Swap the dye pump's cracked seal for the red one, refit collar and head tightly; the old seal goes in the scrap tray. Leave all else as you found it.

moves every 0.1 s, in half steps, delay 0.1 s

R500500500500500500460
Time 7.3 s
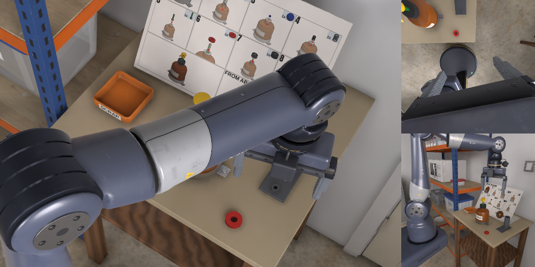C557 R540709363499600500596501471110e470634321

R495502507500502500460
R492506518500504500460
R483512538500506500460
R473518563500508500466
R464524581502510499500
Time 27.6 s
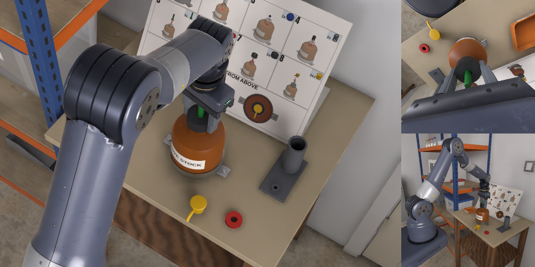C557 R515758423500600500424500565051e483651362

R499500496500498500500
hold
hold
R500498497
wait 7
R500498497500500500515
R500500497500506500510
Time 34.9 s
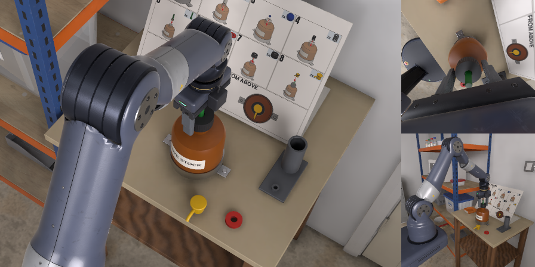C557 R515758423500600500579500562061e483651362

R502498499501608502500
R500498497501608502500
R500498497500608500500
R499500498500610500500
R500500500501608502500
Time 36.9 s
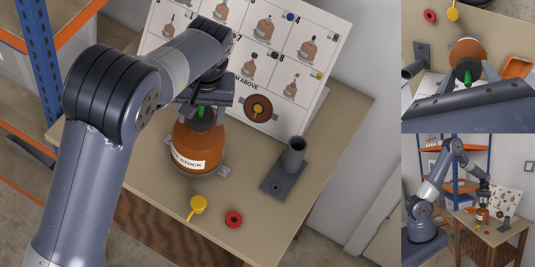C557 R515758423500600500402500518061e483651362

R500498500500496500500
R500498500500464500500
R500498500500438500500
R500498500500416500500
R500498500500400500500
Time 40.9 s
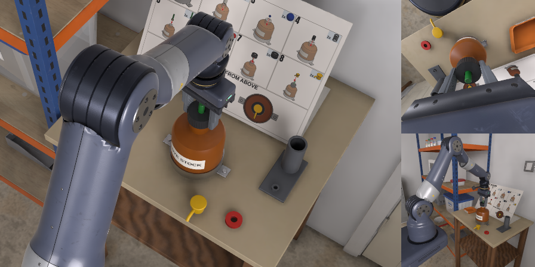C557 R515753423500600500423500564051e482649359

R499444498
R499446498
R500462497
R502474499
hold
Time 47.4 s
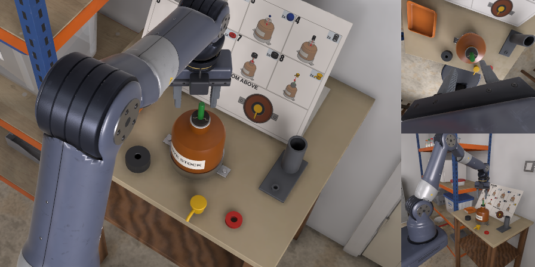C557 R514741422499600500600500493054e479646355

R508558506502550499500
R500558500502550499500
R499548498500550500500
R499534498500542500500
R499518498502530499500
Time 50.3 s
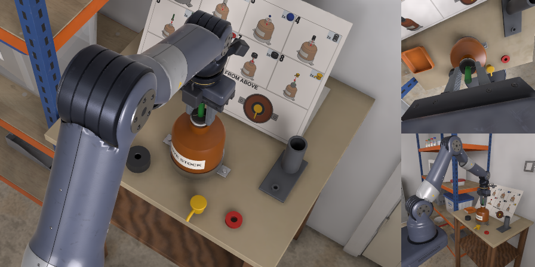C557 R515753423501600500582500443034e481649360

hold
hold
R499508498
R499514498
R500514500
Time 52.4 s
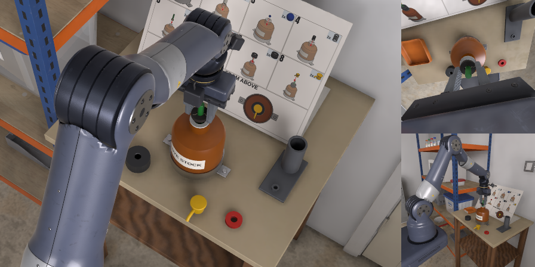C557 R515753423501600500590499455034e481649360

R502464496
R502444499
R497440503
R479458516
R459480533
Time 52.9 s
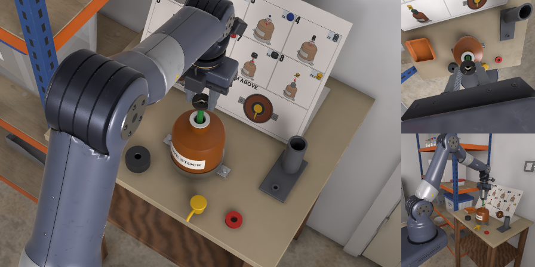C557 R513740424501600500589499455034e479646356

R441502551
R427516563501500502500
R421528568
R422534565
R426544561
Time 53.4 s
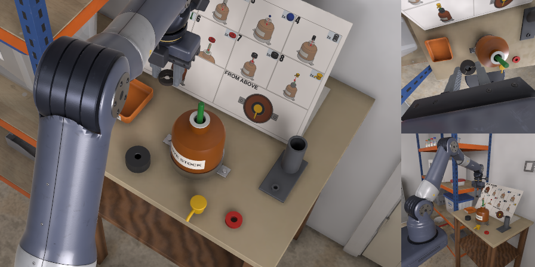C557 R495745441500600499590499455034e473652367

R430554560
R438564554
R443574547
R452582539
R464588531
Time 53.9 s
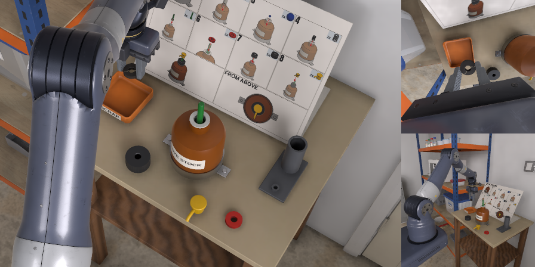C557 R478765456501600499589499455034e467665383

R477584520
R488576510
R494552502
R497530500
R500512497
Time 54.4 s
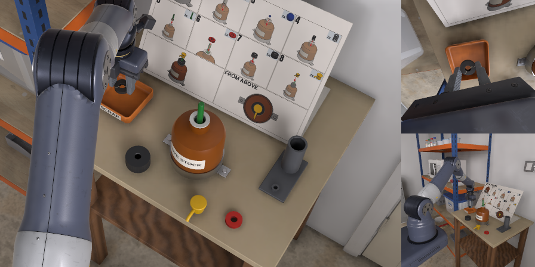C557 R474782459500600500589500455034e466675390

hold
hold
hold
R502504499
R502512499
R502520499
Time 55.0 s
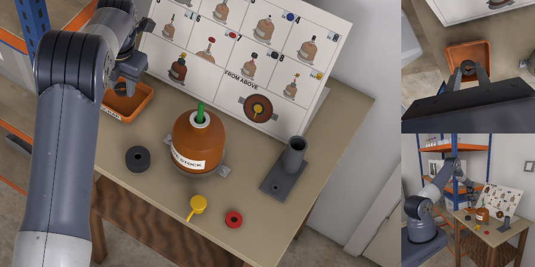C557 R474784459500600500589500455034e466676391

R500524497
R499524498
R499520498
R502512499
R502506499
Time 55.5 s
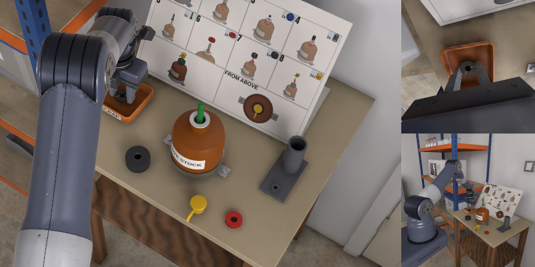C557 R474790459500600500589500455034e466680393

hold
hold
hold
R500500497500500500514
R500500497500500500512
hold
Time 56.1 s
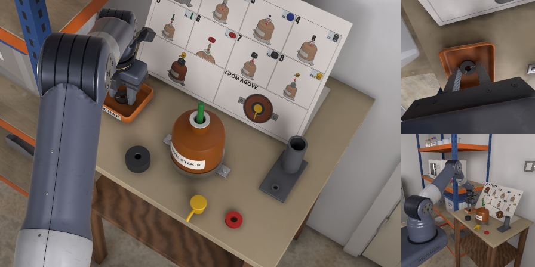C557 R474791459500600500589500455045e466680393

hold
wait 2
R502488499
R502476499
R502464499
R500458494500500500508
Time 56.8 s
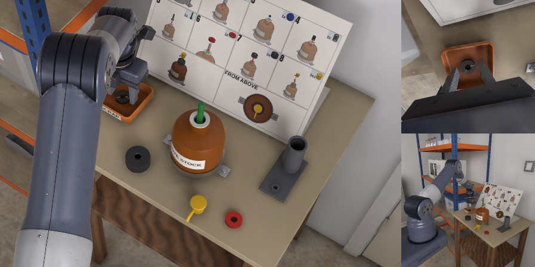C557 R474788459500600500589500455046e466678392

R503464473
R505474448
R510480423
R514480406
R520480398
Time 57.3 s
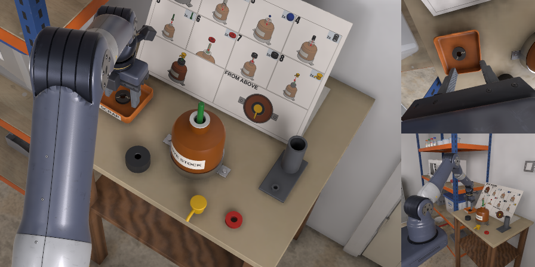C557 R476780446501600500590500455054e467664381

R526482398
R533486400
R540486402
R548488408
R557490411
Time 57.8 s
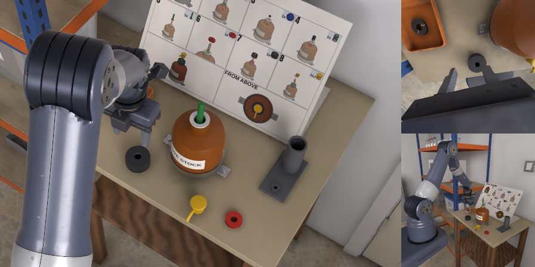C557 R484776419500600500589500455054e472651366

R565494420
R574494423
R579498432
R585502439
R590506448
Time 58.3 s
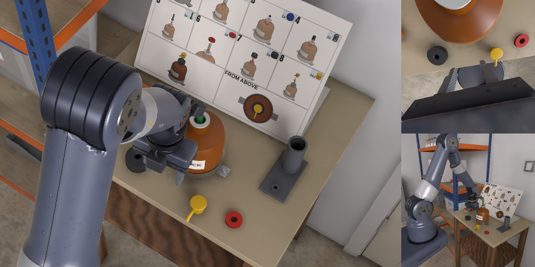C557 R503775398500600500589500455054e481647355

R597510453
R595518460
R592526465
R577534476
R558540481
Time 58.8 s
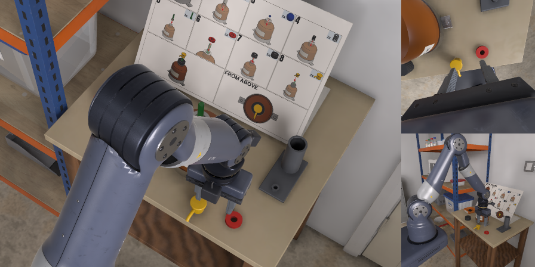C557 R527780387499600500589501455054e497652353

R532534491
R515526495
hold
R500504500
hold
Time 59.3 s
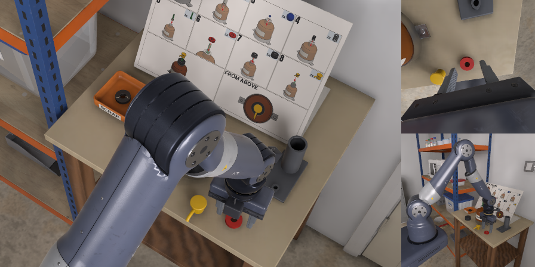C557 R534787385500600500589500455054e502656355

hold
R498504501
R497512503
R497518503
R498518501
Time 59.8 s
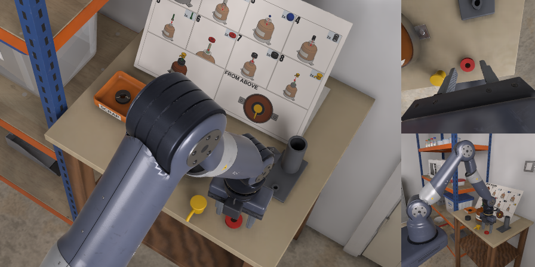C557 R533789385500600500589500455054e503658357

R500514500
R499510498
hold
hold
R500498500500500500467
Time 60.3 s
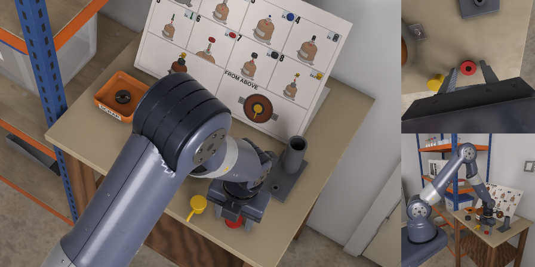C557 R533792386500600500589500455054e504659358

hold
hold
hold
hold
hold
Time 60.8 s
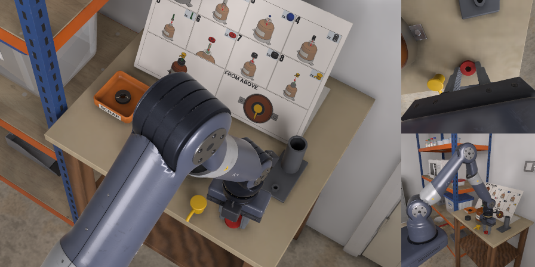C557 R533792386500600500589500455034e504659358

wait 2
R499484498
R499464498
R495438504500496500500
R488416510500490500500
R477404520500486500500
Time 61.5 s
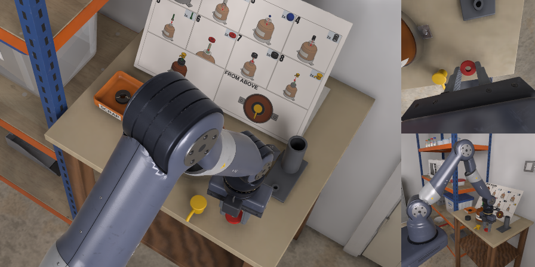C557 R533782386500600500590500457034e497652352

R468402527498482501500
R462406538498482501500
R457414548500482500500
R456420556500482500500
R460426564500482500500
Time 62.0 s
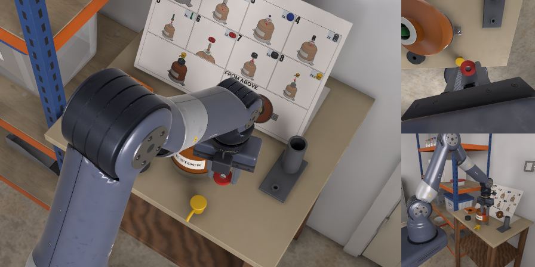C557 R523757397501600500596499473034e482643346

R465430575501480502500
R470440582501480502500
R479456579500482500500
R489472570500482500500
R497492548501486502500
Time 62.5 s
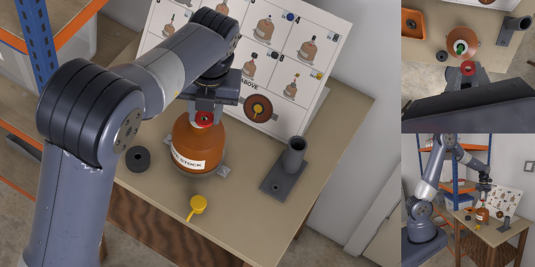C557 R515741418501600500600499491034e479645353

R498506525501490502500
R498506510500494500500
hold
hold
hold
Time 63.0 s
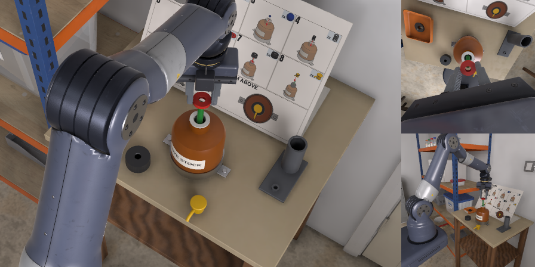C557 R515741423500600499600500497034e480647356

R500504497
R500510497
R500512497
R500510497
hold
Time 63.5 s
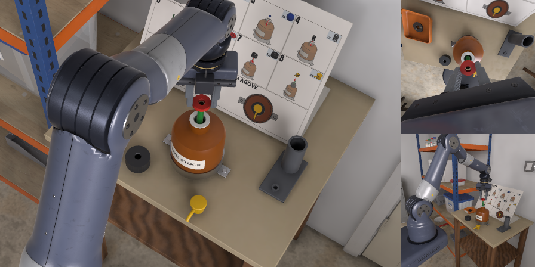C557 R515744423500600499600500497034e480647356

hold
hold
R500510500
R500522500
R500534500
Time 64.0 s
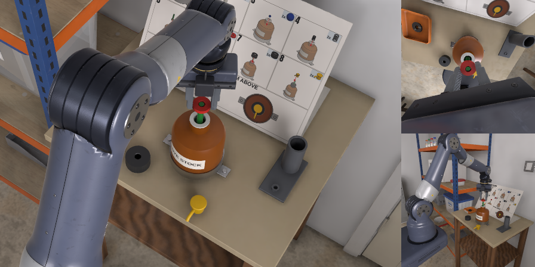C557 R515746423500600499600500497034e481648358

R499540498
R500538497
R500530497
R502518499
R499510498
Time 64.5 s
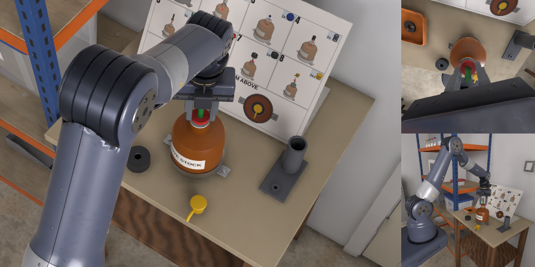C557 R515755423500600499600500497034e482650361

hold
hold
hold
R502498499500500500516
hold
hold
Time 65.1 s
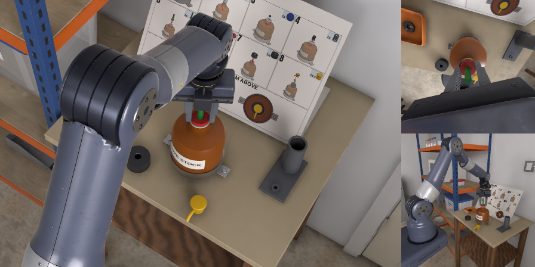C557 R515756423500600499600500497043e482651361

hold
R499500498
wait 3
R500478497500492500500
R500454497500484500500
R500434497502476499500
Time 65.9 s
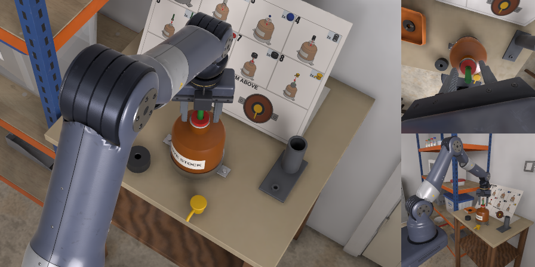C557 R515753423500600499600500501050e481649359

R498428501502470499518
R483450514500466500500
R463488527498466501500
R442518537500468500500
R426536537500468500500
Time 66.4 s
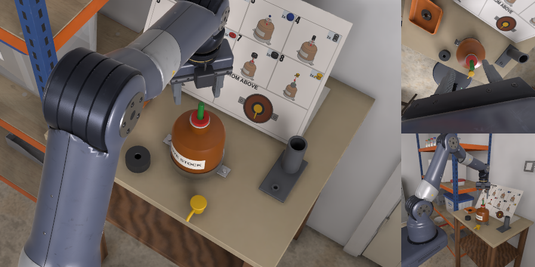C557 R510742427500600500595500530068e477648359

R421554516500466500500
R428564491501468502500
R438570469501468502500
R449574457500468500500
R462580453500468500500
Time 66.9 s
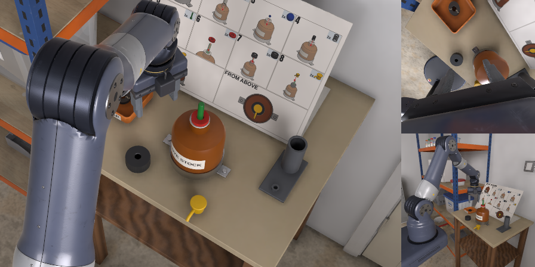C557 R491759427500600500581500558068e471649363

R472584455500468500500
R482576468501468502500
R489568478501468502500
R496548490500474500500
R499530496500480500500
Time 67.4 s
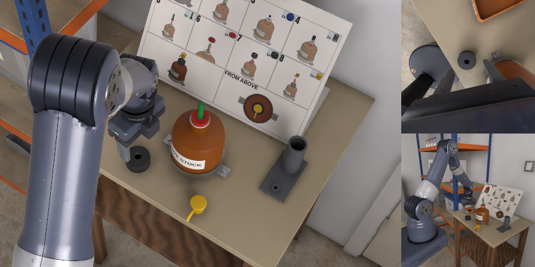C557 R485780418500600500560500580068e472654370

R499512498500488500500
hold
hold
hold
R502506499
R500514497
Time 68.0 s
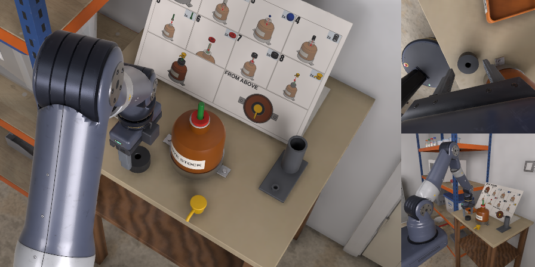C557 R484782418500600500554500584068e472655371

R499524498
R499528498
R500528500
R502522499
R500516497
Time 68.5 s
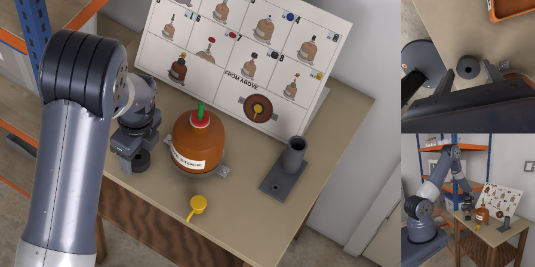C557 R484789418500600500554500584068e473659376

R500510497
hold
hold
R500498500500500500470
hold
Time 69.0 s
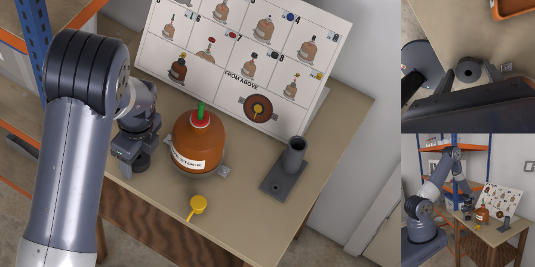C557 R484791418500600500554500584068e474660376

hold
hold
hold
hold
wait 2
R500484497
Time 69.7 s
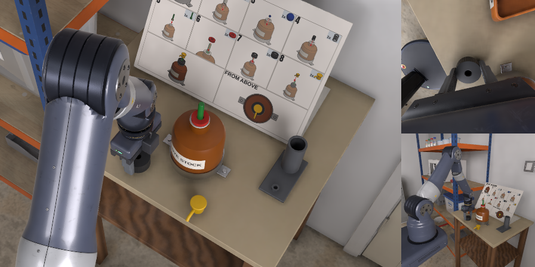C557 R484791418500600500554500584051e474660376

R500464497500498500500
R502438499500486500500
R504416499500472500500
R510404499500456500500
R517398501500444500500
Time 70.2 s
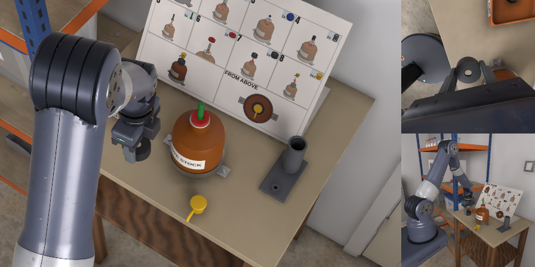C557 R485773418500600500536500593051e471651365

R524398503500438500500
R531402505499438498500
R542410506499438498500
R555414505500438500500
R568428508500440500500
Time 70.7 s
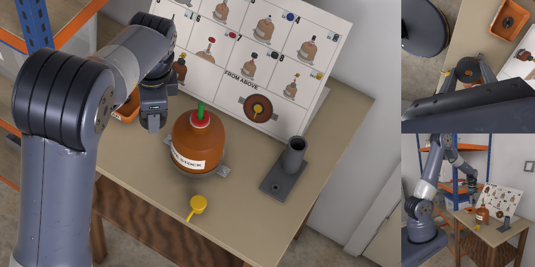C557 R495747420499600500477500597051e472643353

R579442511499438498500
R577468513499438498500
R567488510500442500500
R546502505500450500500
R525510502502462499500
